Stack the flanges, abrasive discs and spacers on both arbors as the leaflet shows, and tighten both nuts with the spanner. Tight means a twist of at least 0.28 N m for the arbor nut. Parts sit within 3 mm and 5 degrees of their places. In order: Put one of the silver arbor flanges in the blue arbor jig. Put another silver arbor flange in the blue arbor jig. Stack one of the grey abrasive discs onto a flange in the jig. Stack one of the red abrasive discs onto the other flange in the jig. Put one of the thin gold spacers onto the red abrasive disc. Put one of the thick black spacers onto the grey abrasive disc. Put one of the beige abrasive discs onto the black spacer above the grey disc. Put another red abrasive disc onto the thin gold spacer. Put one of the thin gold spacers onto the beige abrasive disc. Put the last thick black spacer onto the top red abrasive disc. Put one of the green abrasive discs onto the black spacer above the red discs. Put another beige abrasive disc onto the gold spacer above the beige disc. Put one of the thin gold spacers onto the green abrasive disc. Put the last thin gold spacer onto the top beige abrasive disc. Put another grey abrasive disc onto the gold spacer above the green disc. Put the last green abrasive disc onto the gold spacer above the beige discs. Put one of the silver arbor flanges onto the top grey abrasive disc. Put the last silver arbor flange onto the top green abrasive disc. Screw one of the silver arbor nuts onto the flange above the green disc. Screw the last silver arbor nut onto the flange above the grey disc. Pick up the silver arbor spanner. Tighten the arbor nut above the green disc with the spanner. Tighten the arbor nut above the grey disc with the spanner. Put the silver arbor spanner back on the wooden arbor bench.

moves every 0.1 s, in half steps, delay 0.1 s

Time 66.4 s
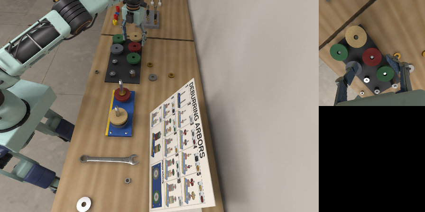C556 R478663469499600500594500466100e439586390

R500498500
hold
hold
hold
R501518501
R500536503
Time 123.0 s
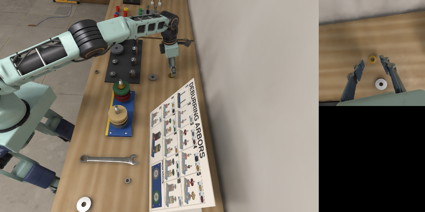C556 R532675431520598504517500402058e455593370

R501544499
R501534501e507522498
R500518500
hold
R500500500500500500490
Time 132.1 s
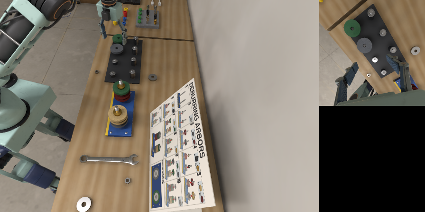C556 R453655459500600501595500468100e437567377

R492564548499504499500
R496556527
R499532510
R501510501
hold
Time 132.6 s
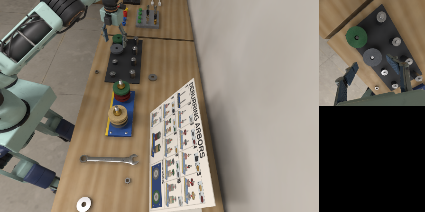C556 R451668469500600500594500466100e438576385

hold
hold
R501518499
R503534500
R503540500
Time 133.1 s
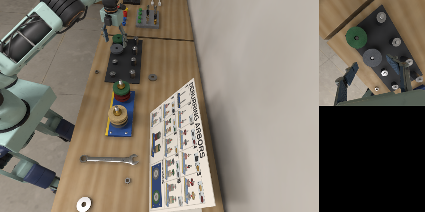C556 R452671468500600500594500466100e438577385

R500534500
R500518500
R500506500
hold
R500500500500500500464
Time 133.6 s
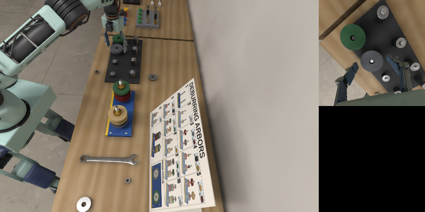C556 R452677468500600500594500466100e439579386

hold
hold
hold
hold
hold
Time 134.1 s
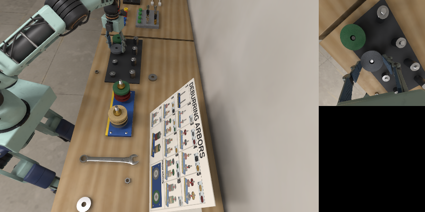C556 R452677469500600500594500466074e439579386

hold
hold
hold
hold
R500472500
R501444496
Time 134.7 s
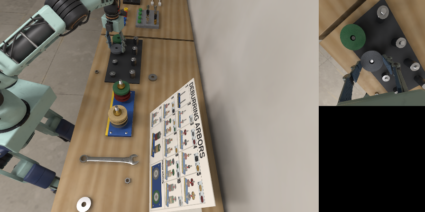C556 R452675469500600500594500466073e438578386

R505420480
R509416462e501452456
R514424439
R518438420
R521448412
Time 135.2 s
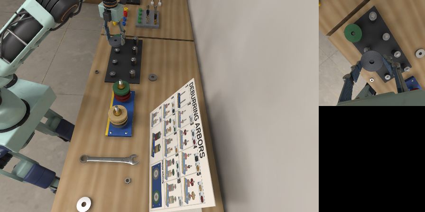C556 R455654456501600501594499466073e437563371

R522456408
R522464405
R522466402e490460418
R522470402
R524474401
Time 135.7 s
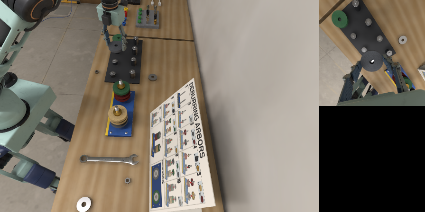C556 R461644430501600501594500466073e434550349

R524478401
R525478399
R525480399
R522482402e468480438
R520488416
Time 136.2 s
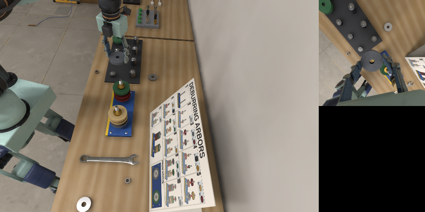C556 R467638403500600501594500466073e423542330

R516492435
R508496466
hold
hold
hold
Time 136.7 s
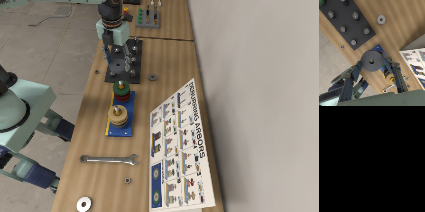C556 R468637394500600500594500466073e420540326

hold
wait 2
R507500473
R513504446
R514514439
R510524452
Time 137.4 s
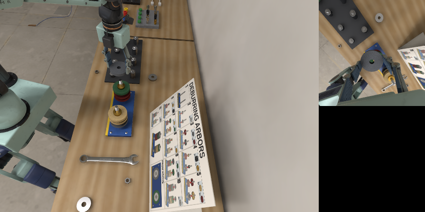C556 R470638386500600500594500466073e417539321

R507530473
R501532490
R500532500
R500532500
R500532500
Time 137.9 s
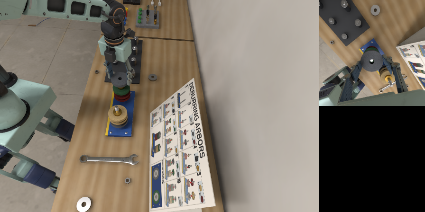C556 R471648381500600500594500466073e420541320

R500532500
R500526500
R500518500
R500508500
hold
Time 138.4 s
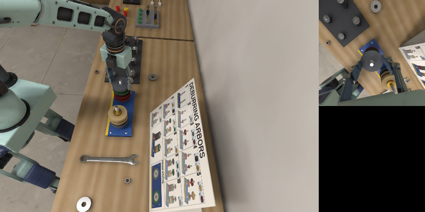C556 R471653382500600500594500466073e423543321

hold
R500500500500500500518
hold
hold
hold
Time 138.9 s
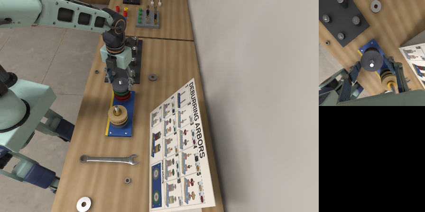C556 R471654382500600500594500466092e423543321

hold
hold
R497478511e497498500
R493458530e493496507
R488464564
R482484594
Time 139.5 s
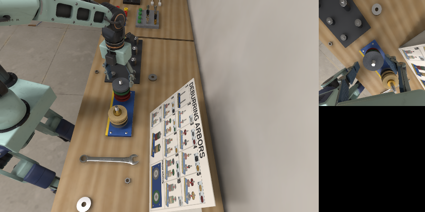C556 R470647388500600500594500466092e423542323

R479496608501500501500
R479500608
R479502605501500499500
R479506608503500497500e532526565
R479508605
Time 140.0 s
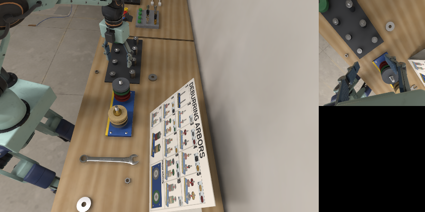C556 R465647415500600500594500466092e432548341

R479508608503500500508
R479510608503500500500
R479512605504500499500
R479514605
R481516604
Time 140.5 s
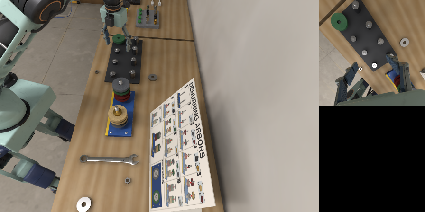C556 R460650444500600502594500466100e437559363

R481520606e501556585
R481522604504500499500
R481524604
R481528604
R481538601503500497500
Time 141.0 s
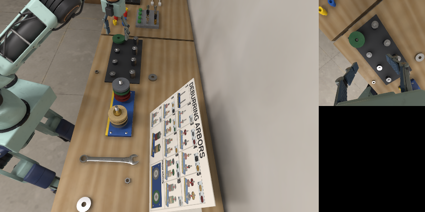C556 R454656476500600503594501466100e435576389

R485546594
R488550570
R494550544504498499500
R500528520
R502508507
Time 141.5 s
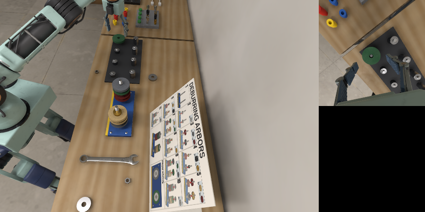C556 R451668492501600504594501466100e427592405

hold
hold
hold
hold
R501518501
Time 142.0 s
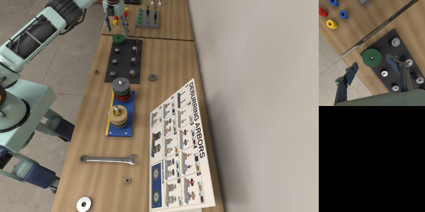C556 R451668492501600505594500466100e428592404

R501536501
R501544501
R501534501
R500520500
hold
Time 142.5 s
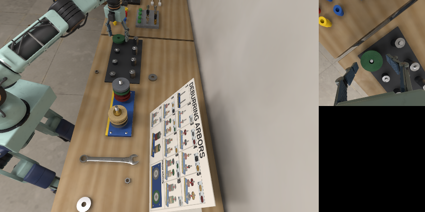C556 R452677492501600505594501466100e428595405

hold
R500500500500502500464
R500500500
hold
hold
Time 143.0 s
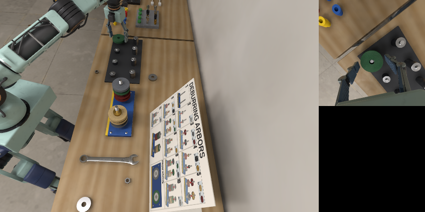C556 R452677492501600505594500465078e428595405

hold
hold
hold
hold
hold
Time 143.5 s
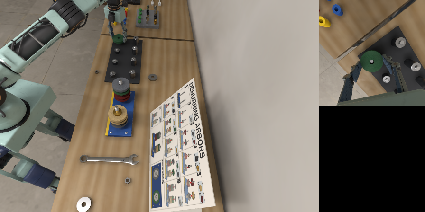C556 R452677492501600505594501465073e428595405

hold
R500468500
R503436494e498472490
R505418469e518444462
R510424438
R514436416
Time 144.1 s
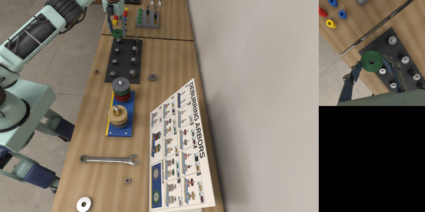C556 R453662486502600505594500466073e432583397

R514450402
R515462398
R517466394499500501500e518434404
R517470394e511442405
R517472394e504446407
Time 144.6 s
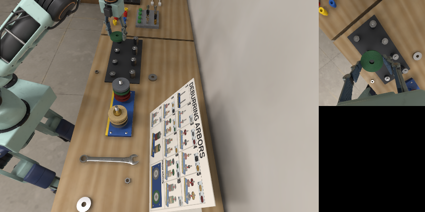C556 R457650455502600506594500466073e437562370

R515476392
R516478391
R518480392
R516480391
R516482391e473464418
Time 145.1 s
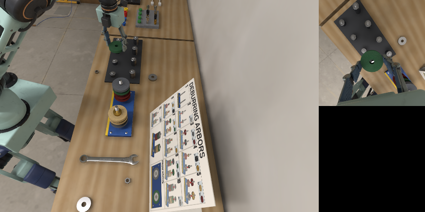C556 R461645429502600506594500466073e431548346

R518484389
R518486392
R517486394
R516486391
R518488389e452482440
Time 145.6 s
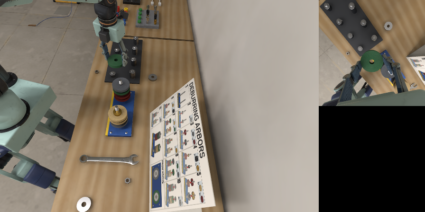C556 R465641399502600505594500466073e419539326

R516488391e454486444
R516488391e454488450
R518490389e454490456
R517492394e458494460
R514492411e467498465
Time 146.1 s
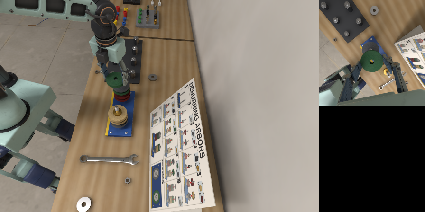C556 R469638369502600506594501466073e405536312

R512494430e477500475
R506498462e490500487
hold
hold
hold
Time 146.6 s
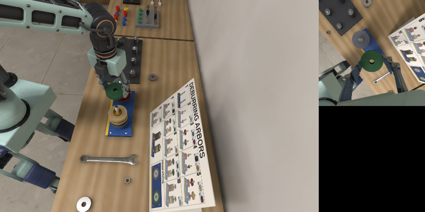C556 R470637360501600505594501466073e402536309

hold
hold
hold
R504502473
R506506445
R507516438
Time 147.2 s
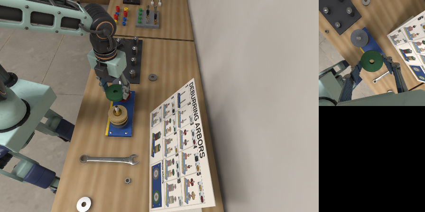C556 R471638354501600505594500466073e401536307

R506528450
R504532476
R501532493
R500532500
R500532500
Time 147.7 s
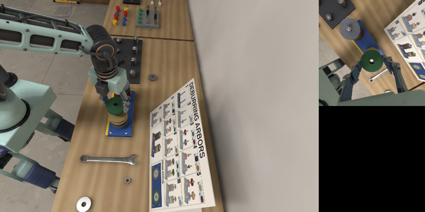C556 R472646347501600505594501465073e403539303

R500532500
R500532500
R500526497
R500518497
R500510497
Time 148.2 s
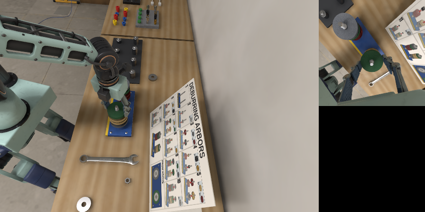C556 R472653348501600505594501466073e407540302

hold
R500500497
hold
R500500497499500499518
hold
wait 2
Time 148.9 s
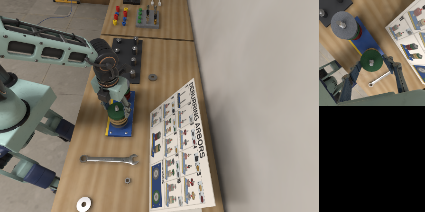C556 R472654347502600505594500466089e407540302

hold
hold
R501472504e491496497
R506446514e485492505
R518444542499504501500
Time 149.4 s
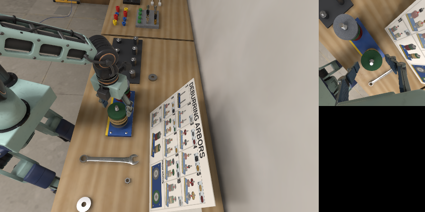C556 R472648349502600505594500466092e405539303

R532456573499506501500
R540472591499508501500
R541486595499508501500
R543498597500508500500
R543506597500508500500e576534545
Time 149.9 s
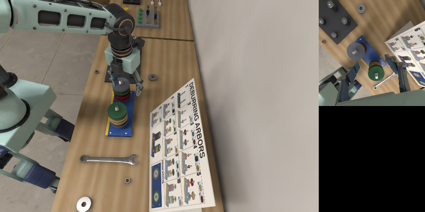C556 R483641372501600503591500459092e420543314

R540512597500508500500e574538550
R543518597499508499480e569542558
R543524594499508499500
R541528593500508500500
R540536588501508499500
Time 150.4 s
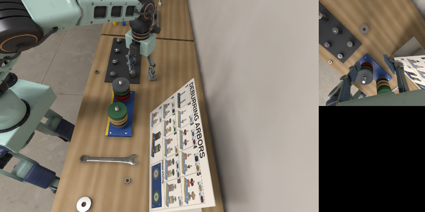C556 R495647398499600501588501452072e440556331

R540542586500508497500
R537552583500508497500
R534562577500506497500
R529574565501506499500
R526582553501508499500e529568550
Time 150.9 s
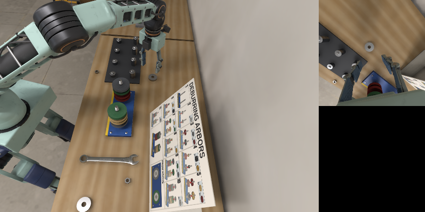C556 R504662419499600500584501446072e452573352

R518576534501508499500e522554532
R509562517e514536517
R504534504e507514504
R501510499500500497500e503502497
R501500499e500498497
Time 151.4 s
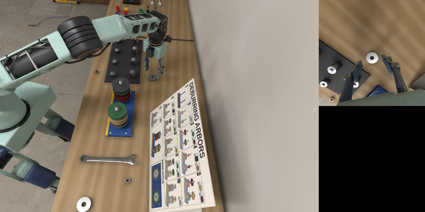C556 R507675424500600500582500443072e455582357

hold
hold
hold
R500520500
R500538500
R500544500
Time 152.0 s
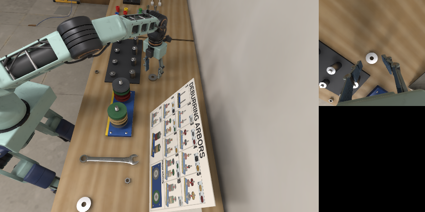C556 R507678424500600500582500443072e456583357

R500534500
R499522499
hold
hold
R501498501500500500464
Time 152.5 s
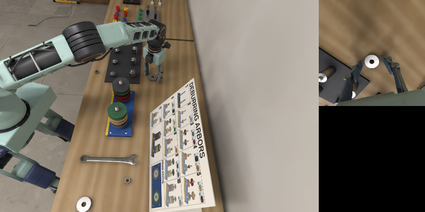C556 R507684424500600500582500443072e457586357

hold
R500500500
hold
hold
hold
